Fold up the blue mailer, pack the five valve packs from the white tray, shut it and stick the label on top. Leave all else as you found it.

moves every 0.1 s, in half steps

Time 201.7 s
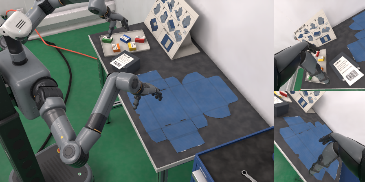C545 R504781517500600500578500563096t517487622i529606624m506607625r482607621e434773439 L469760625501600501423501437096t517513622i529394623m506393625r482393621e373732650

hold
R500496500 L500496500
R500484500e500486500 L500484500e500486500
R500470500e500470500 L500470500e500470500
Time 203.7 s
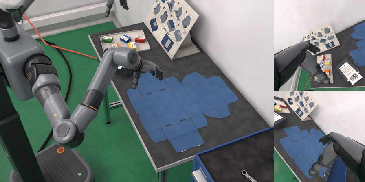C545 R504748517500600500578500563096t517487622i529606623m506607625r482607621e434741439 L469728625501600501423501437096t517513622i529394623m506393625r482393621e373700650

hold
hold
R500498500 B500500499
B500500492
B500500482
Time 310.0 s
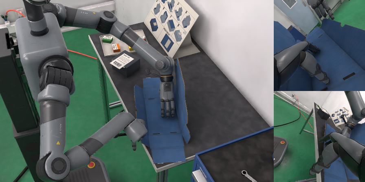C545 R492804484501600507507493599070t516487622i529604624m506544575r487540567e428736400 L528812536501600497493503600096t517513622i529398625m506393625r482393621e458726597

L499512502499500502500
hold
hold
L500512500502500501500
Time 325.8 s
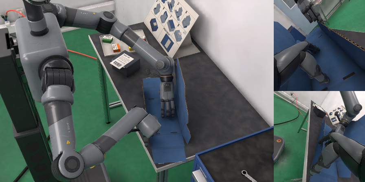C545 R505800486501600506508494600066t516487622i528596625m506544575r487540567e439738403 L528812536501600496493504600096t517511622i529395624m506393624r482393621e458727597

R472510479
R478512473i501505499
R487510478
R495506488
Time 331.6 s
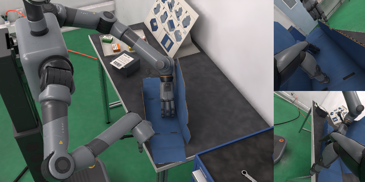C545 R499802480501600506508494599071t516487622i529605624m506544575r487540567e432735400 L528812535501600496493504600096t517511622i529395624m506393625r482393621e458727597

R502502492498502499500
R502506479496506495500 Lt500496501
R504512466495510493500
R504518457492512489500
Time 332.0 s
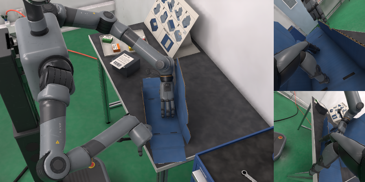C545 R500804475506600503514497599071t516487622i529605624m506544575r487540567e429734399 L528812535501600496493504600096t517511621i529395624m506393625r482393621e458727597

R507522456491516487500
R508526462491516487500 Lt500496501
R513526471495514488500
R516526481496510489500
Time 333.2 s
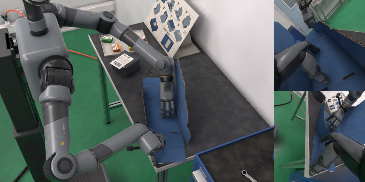C545 R517811468516599497519500598070t516487622i529605624m506544575r487540567e433738402 L528812536501600496493504600096t517511622i529395624m506393624r482393621e458727597

R535502515501488507500
hold
hold
R500500500i500501499 Lm500502501
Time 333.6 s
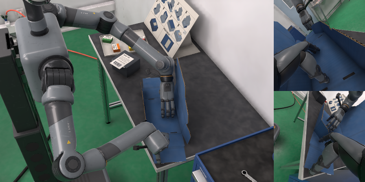C545 R520811470513599498515500599070t516487622i529604624m506544575r487540567e440739403 L528812536501600496493504600096t517510622i529395624m506393624r482393621e458727597

Ri500502499
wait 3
Ri500502499 Lm500502501
hold
hold
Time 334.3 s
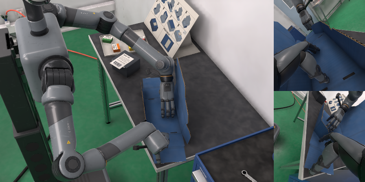C545 R520811470513599498515500599071t516487622i529605623m506544575r487540567e440739403 L528812536501600496493504600096t517510622i529395624m506393624r482393621e458727597

Ri500501500
Ri500499500
Ri500497501
Ri500496501
Ri500496501 Lm500502501
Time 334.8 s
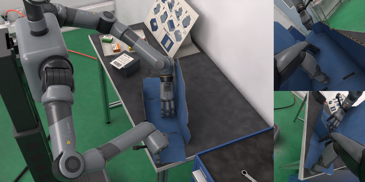C545 R520811470513599498515500599069t516487622i529602624m506544575r487540567e440739403 L528812536501600496493504600096t517510622i529395624m506393625r482393621e458727597

Ri500496501
Ri500496501
Ri500496501
hold
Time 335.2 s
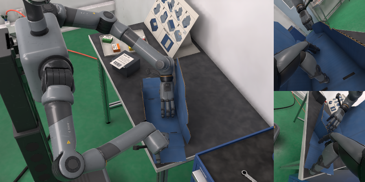C545 R520811470513599498515500599066t516487622i528597625m506544575r487540567e440739403 L528812536501600496493504600096t517510622i529395624m506393625r482393621e458727597

Ri500498501
Ri500498501
hold
hold
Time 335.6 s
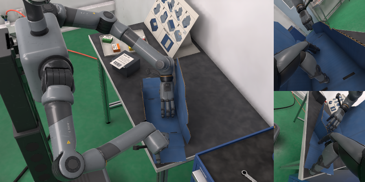C545 R520811470513599498515500599065t516487622i528594627m506544575r487540567e440739403 L528812536501600496493504600096t517510622i529395624m506393625r482393621e458727597

Ri500501499
Ri500502499
R504502502i500504499
R514500512501494503500
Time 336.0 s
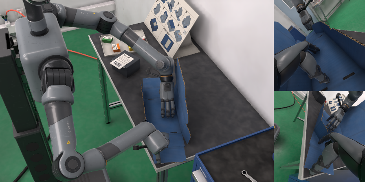C545 R520811470513599498515500599066t516487622i528595626m506544575r487540567e440739403 L528812536501600496493504600096t517510622i529395624m506393625r482393621e458727597

R527500523501486507500
R532500534500482509500 Lt501497501
R531500540500482509500
R526500542500482509500
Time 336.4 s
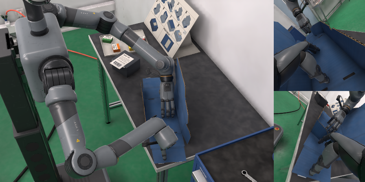C545 R525811476508600500504500600066t516487622i528596626m506544575r487540567e451742408 L528812535501600496493504600096t517511622i529395624m506393625r482393621e458727597

R519500543499480511500 L499512502
R510502543499480511500
R505502543500482509500 Lm500501500
R500502536500484509500
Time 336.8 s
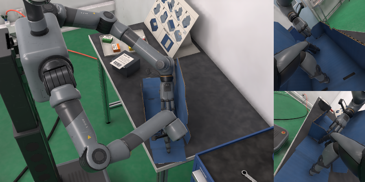C545 R527811485501600500489500599066t516487622i528596626m506544575r487540567e461744415 L528812535501600496493504600096t517511622i529395624m506393625r482393621e458727597

R496500529499486506500
R494500524499490506500 Lt500497500
R495502520500492504500
R496502512501494503500 Lm500501501
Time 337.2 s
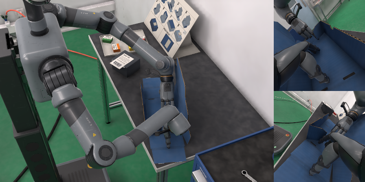C545 R526811491496600499480500598066t516487622i528596626m506544575r487540567e465746419 L528812536501600496493504600096t517511622i529395624m506393624r482393621e458727597

Lt500497501
hold
hold
hold
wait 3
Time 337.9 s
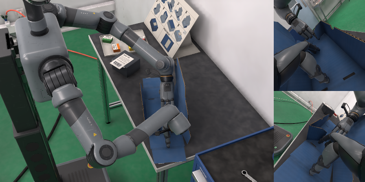C545 R526811491496600499479500598066t516487622i528596626m506544575r487540567e465746420 L528812535501600496493504600096t517510622i529395624m506393625r482393621e458727597

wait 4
Lm500500501
Lm500500501
Lm500500501
Lm500500499
hold
hold
hold
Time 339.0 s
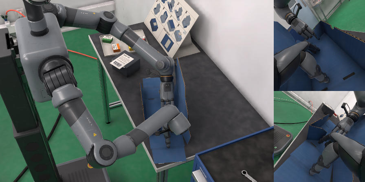C545 R526811491496600499479500598066t516487622i528596626m506544575r487540567e465746420 L528812535501600497493503600096t517510622i529395624m506393624r482393621e458727597

Lm500500501
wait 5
R501502503
R499502506499498502500
R498502508499496502500
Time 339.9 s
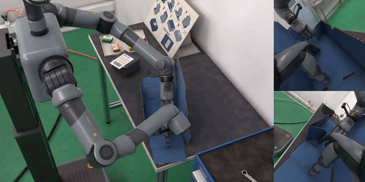C545 R525811492496600499478500598066t516487622i528596626m506544575r487540567e466746420 L528812535501600496493504600096t517510622i529395624m506393624r482393621e458727597

R496502507
R494502508
R494502508 Lm500501501
R495502504
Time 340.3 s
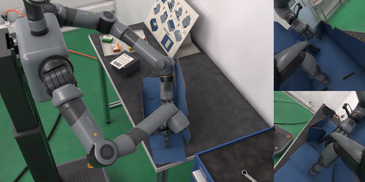C545 R524811493495600499477500597066t516487622i528596626m506544575r487540567e465746420 L528812536501600496493504600096t517510622i529395624m506393624r482393621e458727597

hold
hold
hold
hold
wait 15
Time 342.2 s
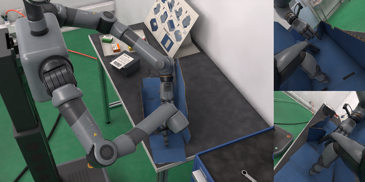C545 R524811493495600499477500597066t516487622i528597626m506544575r487540567e465746420 L528812535501600496493504600096t517510622i529395624m506393625r482393621e458727597

R510500494
R517500484500502500500
R519500476500510496500 Lm500501500
R515500470501516494500
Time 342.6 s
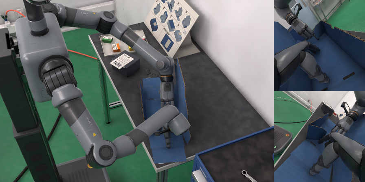C545 R527811490497600499482500598067t516487622i528597626m506544575r487540567e465746419 L528812535501600496493504600096t517510622i529395624m506393625r482393621e458727597

R508500462502518492500
R507500454500518491500t500505501i500502500
R515494445497518496500i500503500
R527484438492518503500t500508501i500499499
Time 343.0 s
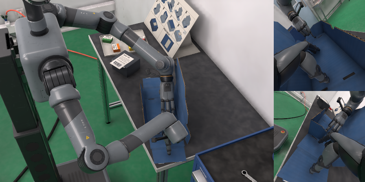C545 R529810479501600498496502600063t517492623i528599626m506544575r487540567e459743413 L528812535501600496493504600096t517510622i529395624m506393624r482393621e458727597

R540472439490520506500t500507501
R548462450489524508500t500508500i499495499
R558460465490526511500t500507501i499496500
R568460476491526509500t500506499i499495500
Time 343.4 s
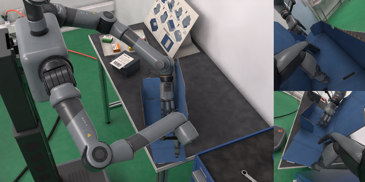C545 R540801469494599492514509599051t517501624i528593625m506544575r487540567e463738412 L528812535501600496493504600096t517510622i529395624m506393624r482393621e458727597

R575466489494524508500t500506496i499495498
R578478497495520509500t500505498i500498500
R580492505498516508500t500509499i499491500m500500498r500500498
R575508511498510508500t500496503i500502501m500500501r500500501
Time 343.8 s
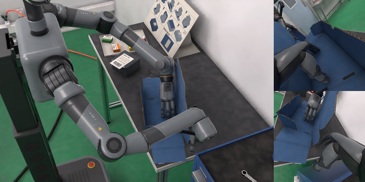C545 R556798468486599491527513596040t517509622i527586625m506544574r487540566e475737421 L528812535501600496493504600096t517510622i529395624m506393624r482393621e458727597

R555530519499500506500t500490502i501508500m500500501r500500501
R534546526501492503500t500493501i500506500m500500501r500500501 Lm500500501
R507554526504486500500t500492500i500507500
R487548520505486498500t500490500i501509500
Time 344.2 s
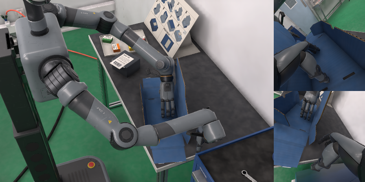C545 R561807474483598492520512597055t517498624i528596625m506544575r487540567e484739434 L528812536501600496493504600096t517510622i529395624m506393625r482393621e458727597

R486532511504490497500t500487499i501511499
Lt500498500
R502502501500500500500i500503499
Lm500501500
hold
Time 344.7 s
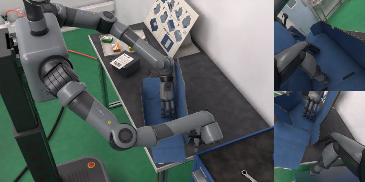C545 R560809474485598492517511598070t517487622i529604624m506544575r487540567e483741434 L528812536501600496493504600096t517510622i529395624m506393625r482393621e458727597

hold
R488504494
R474506489
R470504485
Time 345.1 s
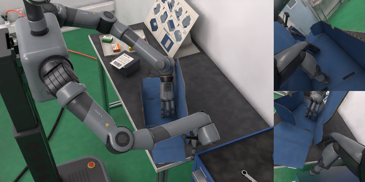C545 R556810473485599492517511598070t517487621i529604624m506544575r487540567e480742431 L528812536501600496493504600096t517510622i529395624m506393624r482393621e458727597

R472502484
R470504485503504499500 Lm500501501
R465504489504508497500
R456504493505512496500
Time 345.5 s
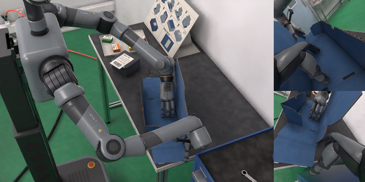C545 R549810470486599494522509597070t517487621i529604624m506544575r487540567e473743423 L528812536501600496493504600096t517510622i529395624m506393625r482393621e458727597

R452504498505514494500i500502499
R452504507506516492500e444498456
R455504513505516494500i500503499
R459504519505516496500
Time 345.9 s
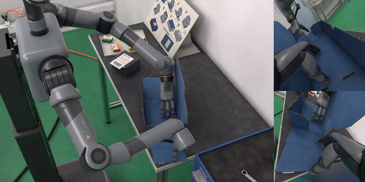C545 R538810472491600499534504594070t517487621i529604624m506544575r487540567e460742414 L528812536501600496493504600096t517510622i529395624m506393625r482393621e458727597

R460506525504518497500i500505498
R465504529504518497500
R468504533504516497500
R474502538501516498500
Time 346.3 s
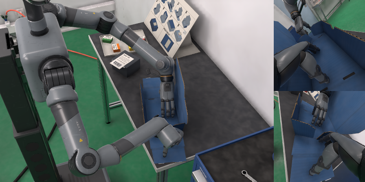C545 R530811478494600502546501589070t517487621i529604624m506544575r487540567e451744410 L528812536501600496493504600096t517510622i529395624m506393625r482393621e458727597

R482500540501516498500
R488500541501514498500i500505498
R493500539499512497500 Lm500501500
R501500538499512497500
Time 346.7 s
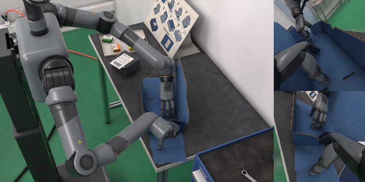C545 R528811487496600503556500583070t517487621i529604624m506544575r487540567e448748412 L528812536501600496493504600096t517510622i529395624m506393625r482393621e458727597

R505502534499512497500i500506498
R508502529499510497500
R510500525498508499500
R511500519
